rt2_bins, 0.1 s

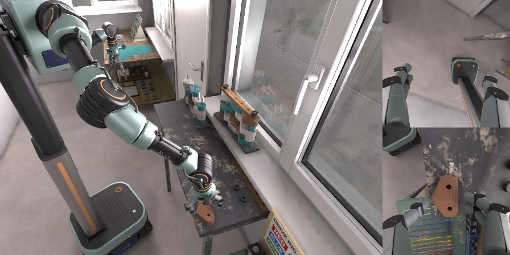R 219 -714 50, 12 1 -99, 91 -39 11, 67, tips 0 -43 145, 12 41 146, -12 42 147. L 424 325 177, 0 0 -100, 0 -100 0, 126, tips 0 75 145, 12 -74 147, -12 -74 147. Base. Camera -112 -1030 782, 51 59 -62, 76 -65 0

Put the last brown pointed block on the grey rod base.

0 128 129 128 128 128 128 119 128 128 128 128 128 128 128 128 128 128 128 128 128 128 128 0 128 128 128 128 128 128 128 128 128 128 128 128
